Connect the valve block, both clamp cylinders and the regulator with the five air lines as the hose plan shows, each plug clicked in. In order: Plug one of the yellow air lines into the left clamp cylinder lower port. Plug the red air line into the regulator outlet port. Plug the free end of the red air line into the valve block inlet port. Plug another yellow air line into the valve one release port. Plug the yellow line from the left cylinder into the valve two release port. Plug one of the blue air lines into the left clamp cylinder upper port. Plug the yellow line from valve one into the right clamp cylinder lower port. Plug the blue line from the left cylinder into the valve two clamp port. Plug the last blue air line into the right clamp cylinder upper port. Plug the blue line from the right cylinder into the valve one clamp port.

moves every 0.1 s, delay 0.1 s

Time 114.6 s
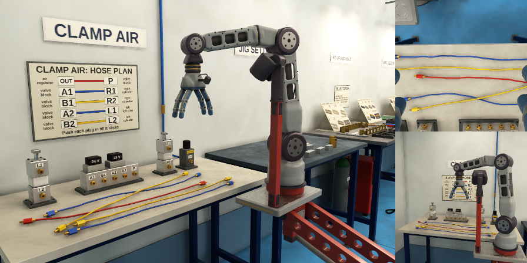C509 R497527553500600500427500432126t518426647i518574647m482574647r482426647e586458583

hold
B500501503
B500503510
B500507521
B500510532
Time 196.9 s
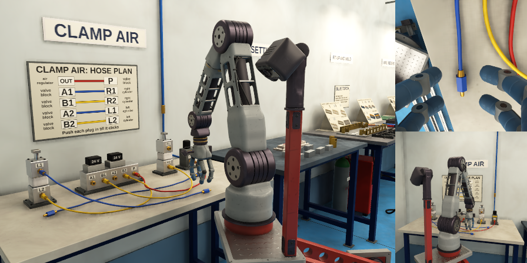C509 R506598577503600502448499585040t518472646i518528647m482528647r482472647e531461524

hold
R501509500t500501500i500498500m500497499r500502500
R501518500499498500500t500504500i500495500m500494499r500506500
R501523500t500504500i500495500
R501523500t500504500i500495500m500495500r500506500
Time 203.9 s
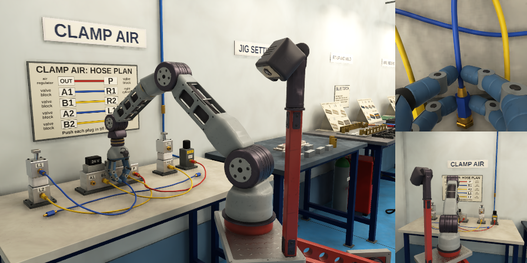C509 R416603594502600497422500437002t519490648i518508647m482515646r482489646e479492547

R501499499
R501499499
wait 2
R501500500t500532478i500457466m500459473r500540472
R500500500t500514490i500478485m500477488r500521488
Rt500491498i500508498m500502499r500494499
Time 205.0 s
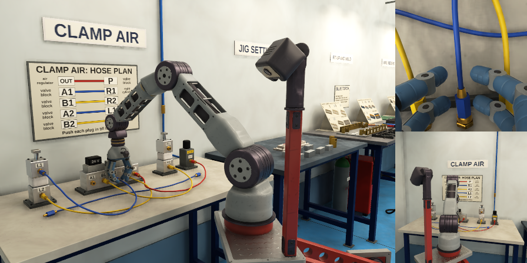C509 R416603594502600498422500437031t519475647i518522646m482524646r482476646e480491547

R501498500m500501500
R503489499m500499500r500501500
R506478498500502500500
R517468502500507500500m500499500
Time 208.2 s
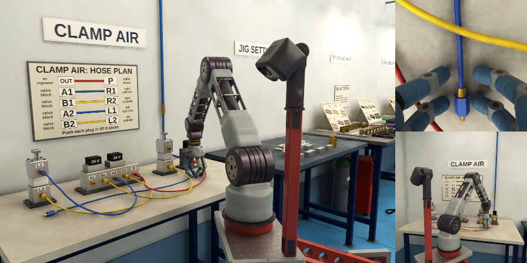C509 R499611638502600501422500563021t519482647i518519646m482519647r482480646e520486570

Rt500505500i500495500m500495500r500504500
Rt500505500i500495500m500495500r500504500
Rt500505500i500495500m500499500r500499500
Rt500505500i500495500r500499500
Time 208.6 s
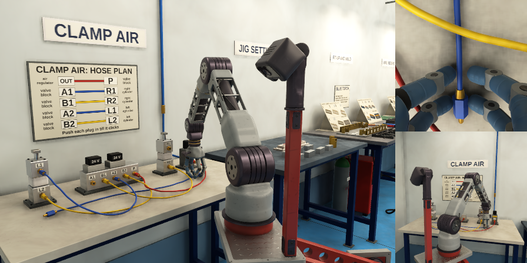C509 R499612638502600502422500563010t519488647i518514646m482515647r482483647e520487570

Rt500505500i500495500m500500499
Rt500506500i500495500
Rt500506500i500494500r500501500
Ri500493499
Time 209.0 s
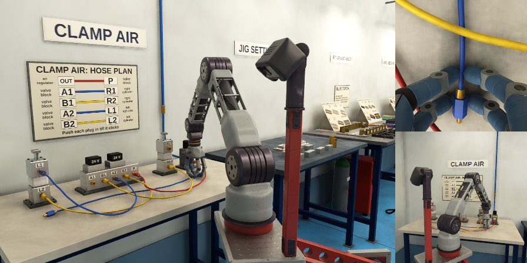C509 R499612638502600502422500563003t519491648i518511647m482515647r482482647e520487570

Rt500511495i500487494m500489496r500511496
Rt500524486i500468481m500470485r500530486
Rt500535476i500454465m500457471r500543472
Rt500538472i500451460m500455466r500545468
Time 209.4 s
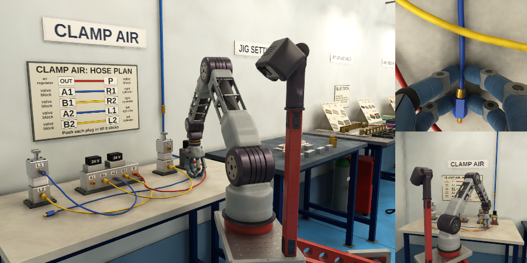C509 R499612638502600501422500563002t519492648i518511648m482513646r482485646e520487570

Rt500537473m500455467
R500500500t500537473i500452461
R500494500r500544469
R499484500501498500500
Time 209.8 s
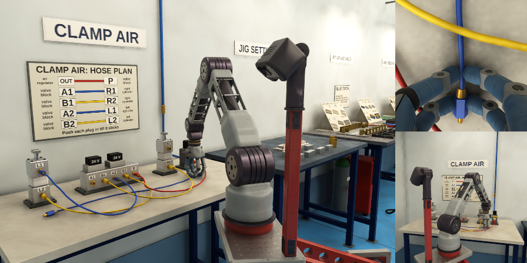C509 R499612638502600501422500563001t519493648i518510647m482513646r482486645e520487570

R497469499500493500500
R495460498499486500500
R491459498500475501500
R487465497499465501500
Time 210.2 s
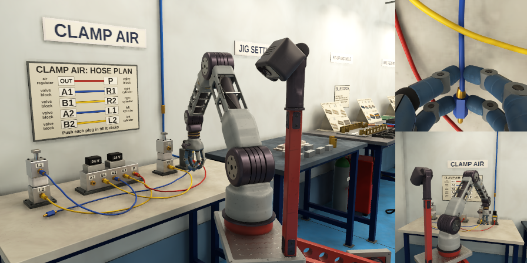C509 R498600638501600502416500554001t519493648i518510647m482513646r482486645e521482564

R485474496499461500500
R485481497499461500500
R485484496499461500500
R485485497499462500500
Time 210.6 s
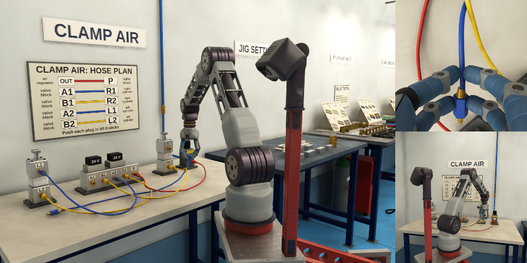C509 R492588636500600501400500501001t519493648i518510647m482513646r482486645e520478559

R485486498499464499500
R486488499499467499500
R485490501499472500500
R485493504499477500500
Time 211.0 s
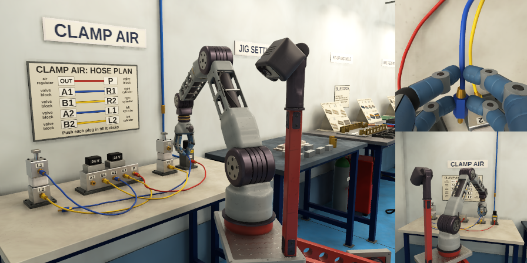C509 R486581635501600499414500449001t519493648i518510647m482513646r482486645e518478558

R486496507500484500500
R488499510500491500500
R492501507
R497501502500499500500
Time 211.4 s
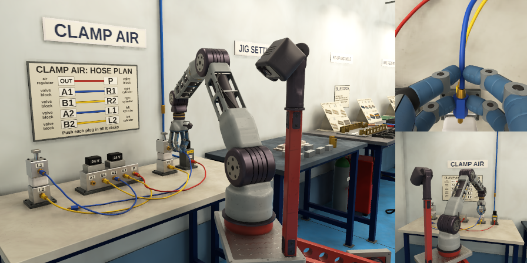C509 R480579638501600499430500429001t519493648i518510647m482513646r482486645e515480560

hold
R500500500
hold
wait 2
R497500505
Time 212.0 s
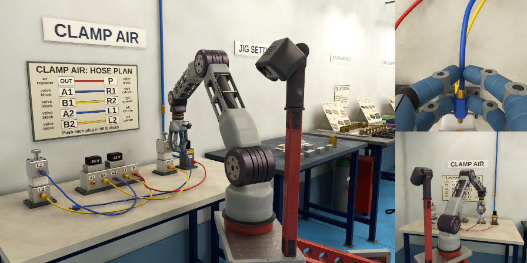C509 R479580639501600499430500428001t519493648i518510647m482513646r482486645e515481560

R494500509
R493501508
R494500506
R495500506
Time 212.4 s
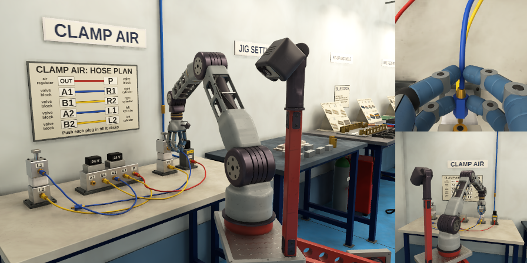C509 R477580642501600499430500428001t519493648i518510647m482513646r482486645e513483563

R496500505
R496500504
R496499504
R496499505
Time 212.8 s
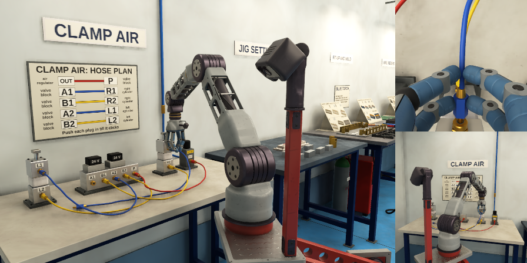C509 R475580644501600499430500428001t519493648i518510647m482513646r482486645e512485564

R495500506
R494500506
R494500507
R493500507
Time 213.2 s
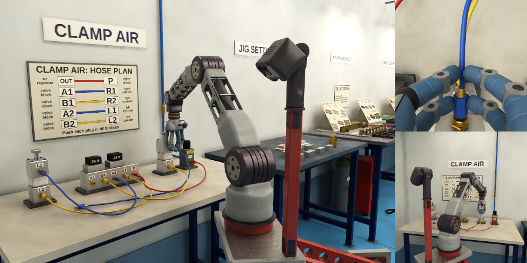C509 R474580645501600498430500428001t519493648i518510647m482513646r482486645e511486566

R493500507
hold
hold
R497500503
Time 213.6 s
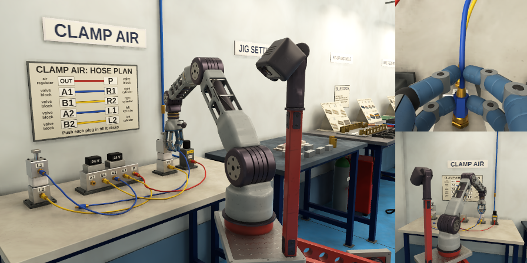C509 R473580646501600498430500428001t519493648i518510647m482513646r482486645e510487567

R499500501
R501500499
R501500499
R501500499
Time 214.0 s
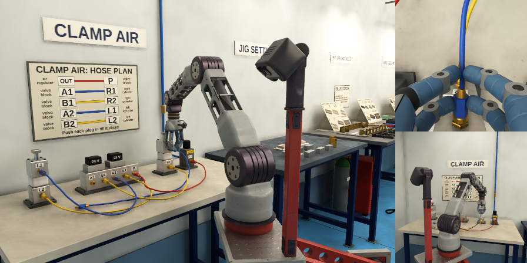C509 R473580646501600499430500428001t519493648i518510647m482513646r482486645e511486566

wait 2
Rt499533477i500456467m500459472r500540473
R500500500t499513490i500477485m500478488r500521489
Rt500489497i500506497m500505499r500496499
Rt500480499i500518499m500515501r500487501
Rt500478500i500521500m500517501r500485501
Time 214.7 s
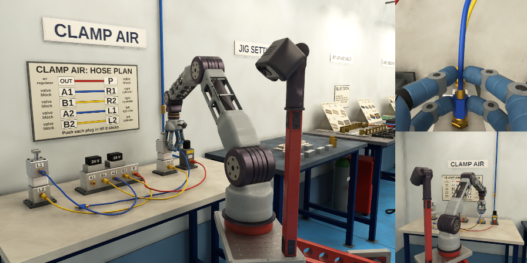C509 R473580646501600499430500428007t519488645i518511645m482514645r482483645e511486566

Rt500487501i500516501
Rt500497501i500506501m500505501r500495501
R500498500i500500501r500500501
R502490496t500501500m500499500r500501500
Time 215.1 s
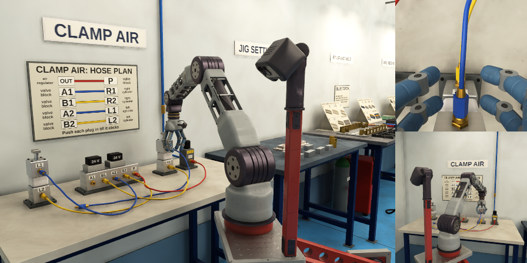C509 R473580646501600499430500428042t519471647i518529646m482529647r482471647e511486566

R501481490500499500500
R491478476500494500500r500501500
R479482462500488500500
R467492450501484500500
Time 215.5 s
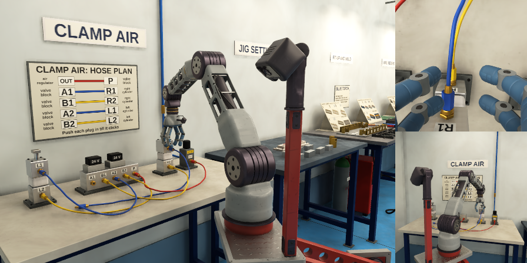C509 R471572638501600499435500424040t519472647i518528647m482528647r482472647e512482561

R459504445500481501500
R455509442500480501500
R456510442500480501500
R456510442500480501500
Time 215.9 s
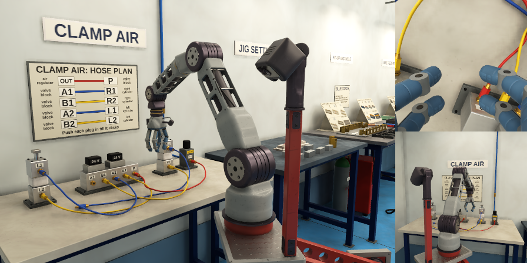C509 R453573614500600500459500409040t519472646i518528647m482528647r482472647e508475547

R456511443500480501500
R455510442500480501500
R455510442499480501500
R456511442499480501500
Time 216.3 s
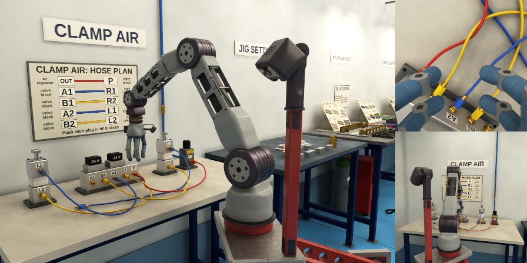C509 R433578589499600501488501401040t519472646i518528647m482528647r482472647e500473536

R456511443499480501500
R456510443500480501500
R456510444500481502500
R459512446499482502500
